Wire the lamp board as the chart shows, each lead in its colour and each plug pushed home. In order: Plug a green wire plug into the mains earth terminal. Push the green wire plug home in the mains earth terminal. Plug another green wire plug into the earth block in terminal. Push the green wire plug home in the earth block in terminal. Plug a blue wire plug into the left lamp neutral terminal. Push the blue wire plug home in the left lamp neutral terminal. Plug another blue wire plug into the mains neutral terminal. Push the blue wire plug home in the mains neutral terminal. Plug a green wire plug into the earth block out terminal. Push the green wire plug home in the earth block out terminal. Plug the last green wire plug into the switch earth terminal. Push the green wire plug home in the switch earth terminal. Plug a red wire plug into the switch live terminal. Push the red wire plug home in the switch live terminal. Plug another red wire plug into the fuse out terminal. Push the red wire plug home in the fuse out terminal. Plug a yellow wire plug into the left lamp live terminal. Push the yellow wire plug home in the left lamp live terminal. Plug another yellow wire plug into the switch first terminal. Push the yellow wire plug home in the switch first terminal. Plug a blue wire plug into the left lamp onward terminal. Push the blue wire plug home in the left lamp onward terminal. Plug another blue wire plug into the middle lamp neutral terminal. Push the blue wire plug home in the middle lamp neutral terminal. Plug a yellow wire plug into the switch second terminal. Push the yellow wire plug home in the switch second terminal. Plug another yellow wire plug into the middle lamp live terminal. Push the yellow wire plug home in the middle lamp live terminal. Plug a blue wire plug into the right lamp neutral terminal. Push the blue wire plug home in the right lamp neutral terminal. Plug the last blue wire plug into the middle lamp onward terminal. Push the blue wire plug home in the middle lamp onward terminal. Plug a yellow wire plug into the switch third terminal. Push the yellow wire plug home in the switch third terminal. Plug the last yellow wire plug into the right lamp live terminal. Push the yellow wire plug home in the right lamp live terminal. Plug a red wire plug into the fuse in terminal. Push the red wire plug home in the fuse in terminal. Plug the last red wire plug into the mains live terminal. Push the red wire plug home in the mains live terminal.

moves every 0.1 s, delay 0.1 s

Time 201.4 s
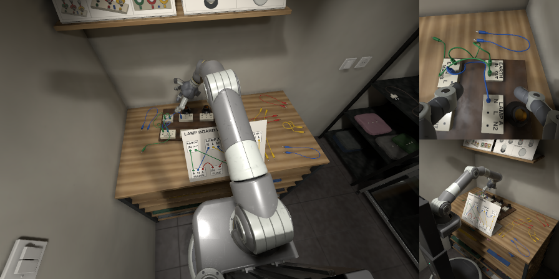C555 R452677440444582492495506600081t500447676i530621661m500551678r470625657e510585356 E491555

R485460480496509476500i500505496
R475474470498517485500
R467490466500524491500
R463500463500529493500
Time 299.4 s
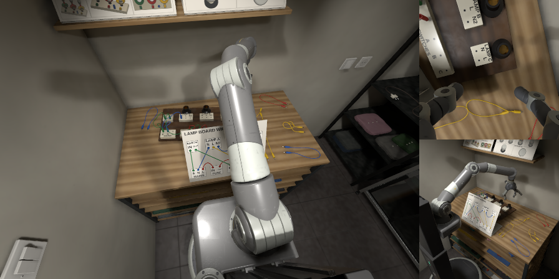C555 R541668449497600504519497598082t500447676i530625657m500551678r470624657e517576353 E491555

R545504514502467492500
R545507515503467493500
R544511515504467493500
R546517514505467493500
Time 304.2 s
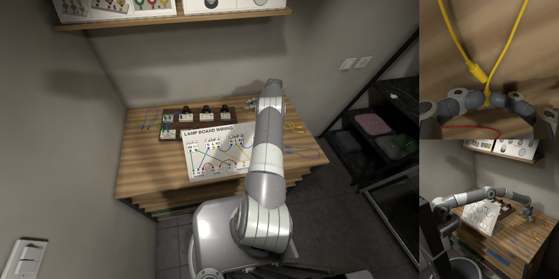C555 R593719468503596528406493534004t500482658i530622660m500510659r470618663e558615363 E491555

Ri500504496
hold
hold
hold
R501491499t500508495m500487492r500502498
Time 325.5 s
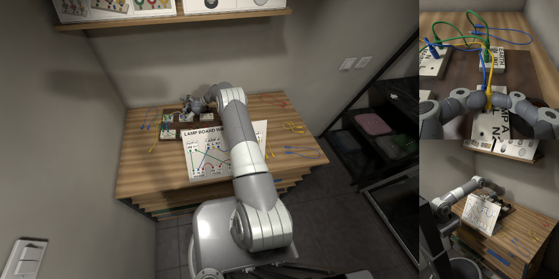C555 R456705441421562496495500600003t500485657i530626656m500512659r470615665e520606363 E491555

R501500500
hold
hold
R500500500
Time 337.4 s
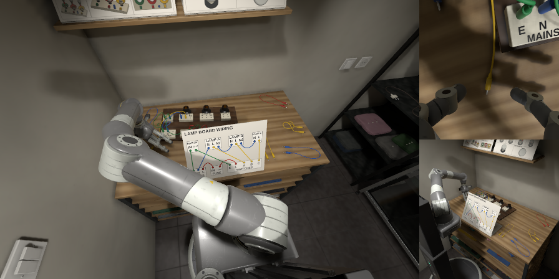C555 R412706384500600500597500476064t500455671i530624657m500541671r470625657e447596301 E491555

R501525499500505500500t500509491m500489493
R501520500t500506495m500490497
R501515501t500503498m500488499
R501508501t500503501m500495500
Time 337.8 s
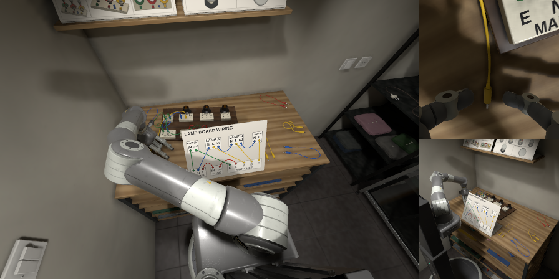C555 R412717384500600500594500467038t500467657i530624657m500528660r470625657e446603303 E491555

Rt500505502m500495500
Rt500507501m500497500
Rt500505500
Rt500504500
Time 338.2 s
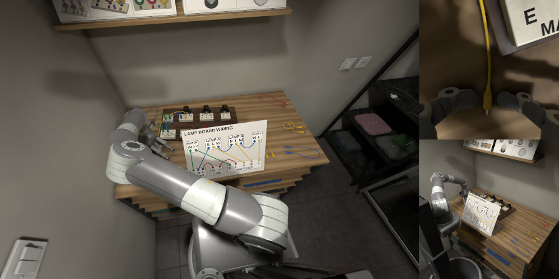C555 R413719384500600500594500467026t500472658i530624657m500521660r470625657e446605303 E491555

Rt500504500
Rt500504500m500498500
Rt500504500m500495500
Rt500504500
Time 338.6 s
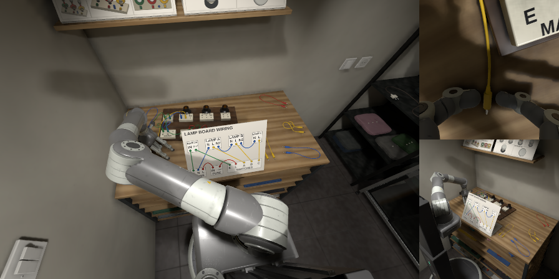C555 R413719384500600500594500467020t500476658i530624657m500519660r470625657e446605303 E491555

Rt500504500m500495500
Rt500504500m500495500
Rt500504499m500495500
Rt500504499m500495500
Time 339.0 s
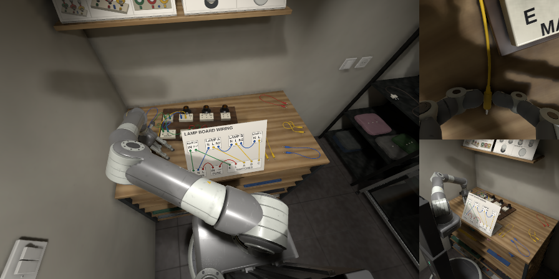C555 R413719384500600500594500467010t500480658i530624657m500514660r470625657e446605303 E491555

Rt500500499m500499499
Rt500504497i500498502m500492495r500497503
Rt500509494i500495504m500485490r500493506
Rt500512493i500493506m500481488r500493506
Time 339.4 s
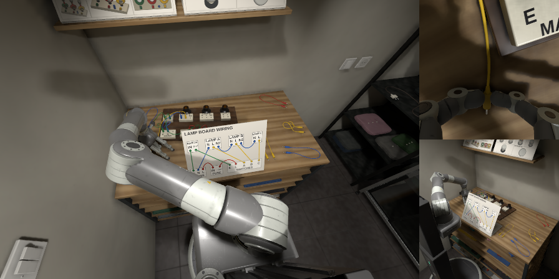C555 R413719384500600500594500467006t500482658i530624657m500511660r470625657e446605303 E491555

Ri500492506m500484490r500492506
Rt500512494i500492506m500482489r500492506
Ri500492506r500492506
Ri500492505r500492506
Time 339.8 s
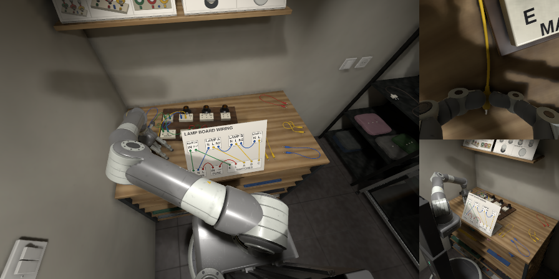C555 R413719384500600500594499467003t500483657i530616664m500510659r470616664e446605303 E491555

Ri500504497m500481488r500503497
Ri500511491r500511491
hold
Ri500511491r500511491
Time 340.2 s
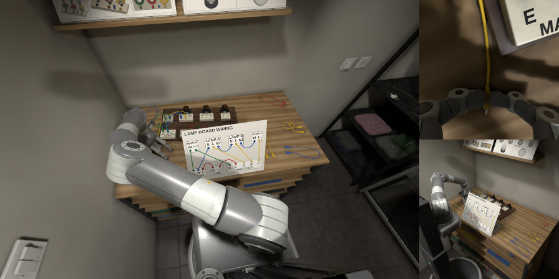C555 R412719384501600500594499467003t500483657i530618662m500510659r470618663e446605303 E491555

Ri500506495r500504496
Ri500502498r500501499
hold
hold
hold
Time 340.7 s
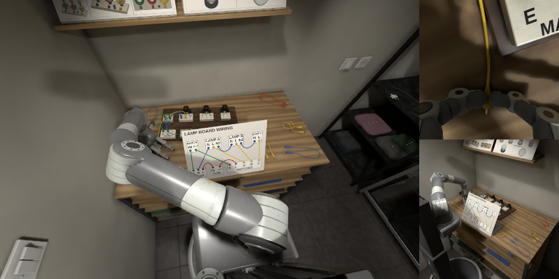C555 R413719384500600500594500467003t500484657i530627654m500510659r470625657e446605303 E491555

hold
R500489500t500507496i500499501m500485491
R499477501m500487492
R496470503501498500500
R493468505502495499500
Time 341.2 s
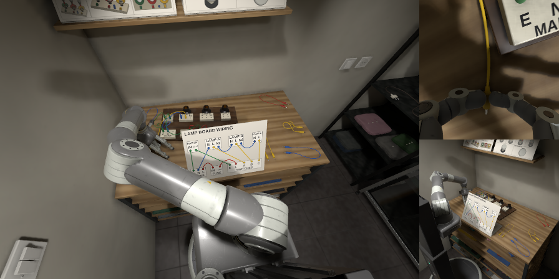C555 R412714384500600500594500467003t500483657i530626655m500510659r470625657e446601302 E491555

R489461508503492499500
R486453511504489499500
R488449513505487499500e503484496
R492448515506486499500e504481495
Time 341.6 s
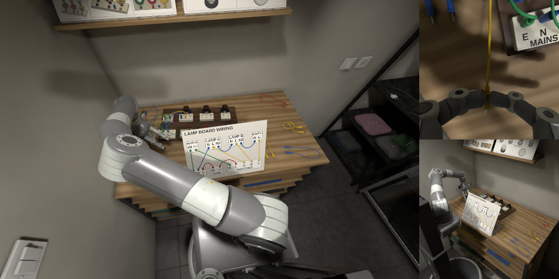C555 R408697388501600505598500478003t500483657i530626655m500510659r470625657e448594301 E491555

R497449515507485499500
R502449517507485499500
R507450517506486500500
R511450517506486500500
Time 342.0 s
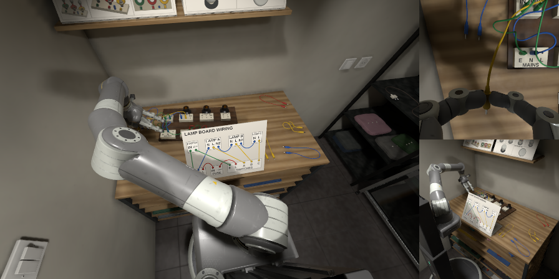C555 R406675395500599515600500501003t500483657i530626655m500510659r470625657e450584299 E491555

R516451517506487501500
R521451517505487501500
R527454517504488501500
R532458516504487501500
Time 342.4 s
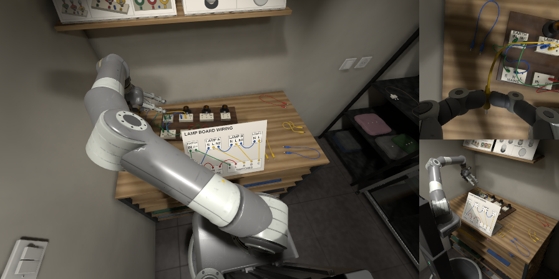C555 R413652403494597523597501522003t500483657i530626655m500510659r470625657e458569299 E491555

R537462515505483501500
R542466514505478502500
R546471513505475503500e541463503
R550475513505474504500e545466506
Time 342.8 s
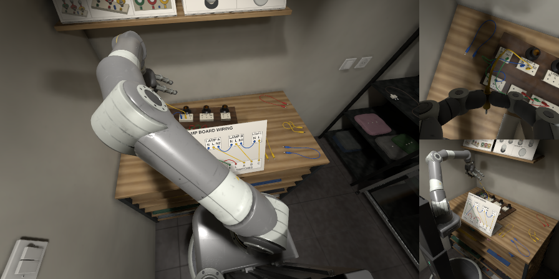C555 R428636410485595527588500548003t500483657i530626655m500510659r470625657e471553299 E491555

R552481511505475504500e548471511
R555486511504476504500e547477514
R556495510503480505500e541485515
R555505508503482505500e536490516
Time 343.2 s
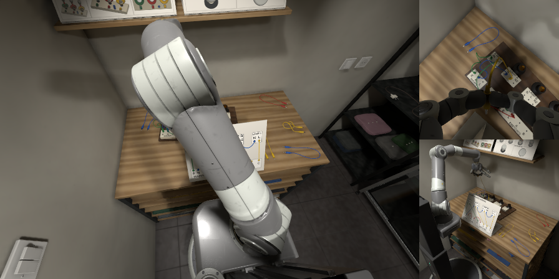C555 R451627415469592525563500577003t500483657i530626655m500510659r470625657e491540303 E491555

R552515506503482506500e533495520
R551521505503480508500e530501525
R548529503503479509500
R543534502503479509500
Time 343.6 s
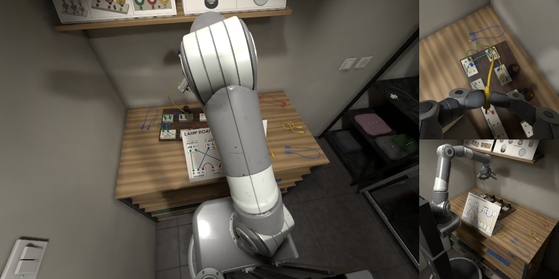C555 R474632418454587519538500592003t500483657i530626655m500510659r470625657e506538312 E491555

R538539500502481508500
R536543499501484508500
R532547498501487509500
R527549497502489511500
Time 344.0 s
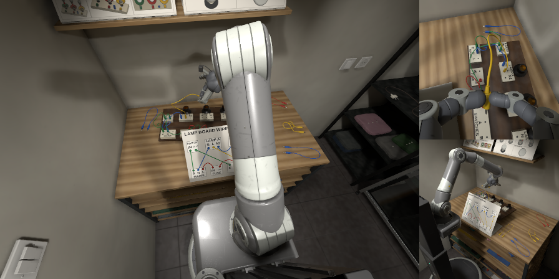C555 R491649418439579506510500600003t500483657i530626655m500510660r470625657e517545329 E491555

R519552495502489513500e525536539
R512554495502489514500
R509555495502489513500
R509553494501490512500
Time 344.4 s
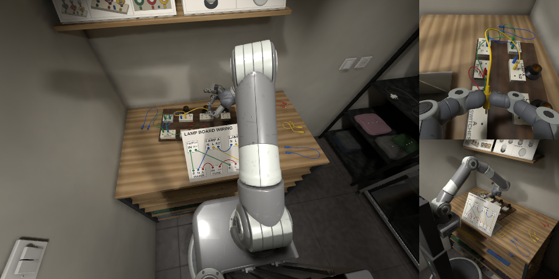C555 R499671416426567496492497600003t500483657i530626655m500510660r470625657e529562346 E491555

R507549495500493509500
R504544497500497505500
R502536498e504529512
R501527499
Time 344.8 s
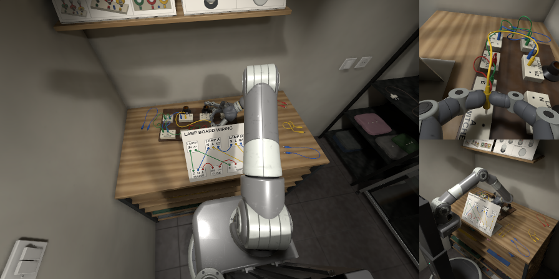C555 R502693414418556487481495598003t500483657i530626655m500510660r470625657e539582358 E491555

R500515499
hold
hold
hold
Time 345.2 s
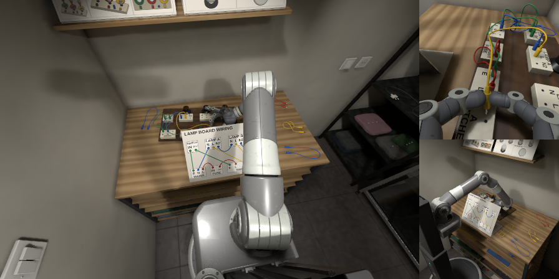C555 R502700414418556488482495598003t500483657i530626655m500510660r470625657e539588360 E491555

hold
hold
hold
hold
R504505501500499501500
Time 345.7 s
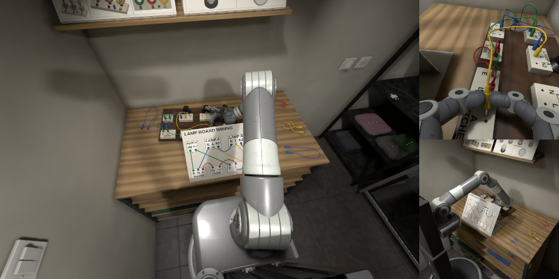C555 R502700414418556488482495598003t500483657i530626655m500510660r470625657e539587360 E491555

R507510502500499502500
R504510502
R500506500
R498503499
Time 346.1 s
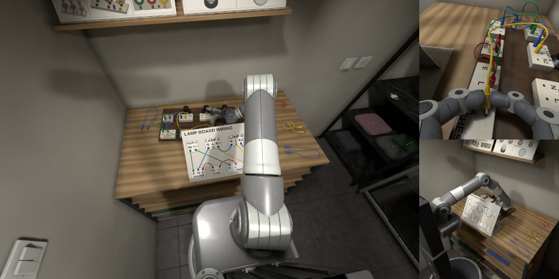C555 R504704414417554487481494598003t500483657i530626655m500510660r470625657e541591361 E491555

hold
hold
hold
hold
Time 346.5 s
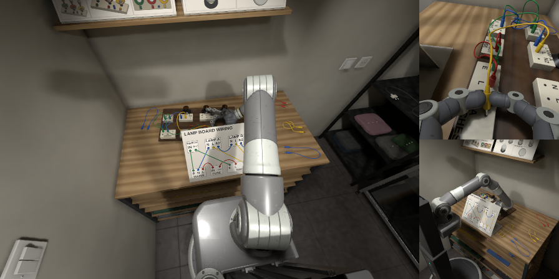C555 R504704414417555487481494598003t500483657i530626655m500510660r470625657e541592361 E491555

hold
R501502500
R503502500500500500500
R504501501500500498500
R506501502500500495500
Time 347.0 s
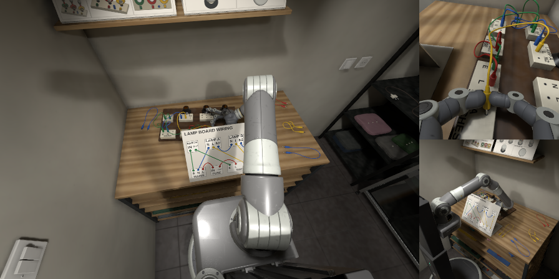C555 R505704414418556487481494598003t500483657i530626655m500510660r470625657e541591361 E491555

R507501501500501494500
R509501501501501494500
R509501501500500494500
R507502502500500494500
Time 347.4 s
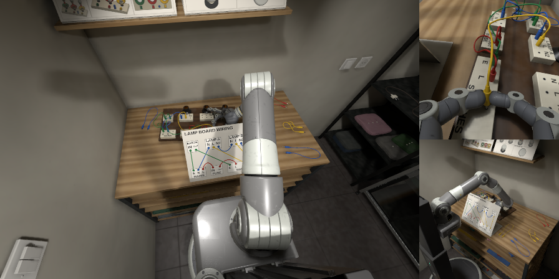C555 R507704415422562488482495598004t500483658i530626655m500510660r470625657e539588361 E491555

R506503502500500494500
R506502501500500494500
R505503501
R504504501500500498500
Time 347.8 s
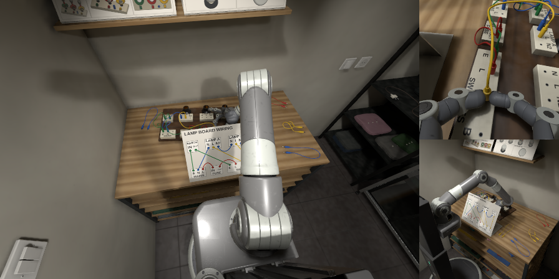C555 R509705415427568488481497598004t500483658i530626655m500510660r470625657e536586360 E491555

R503504501
R502504500
hold
hold
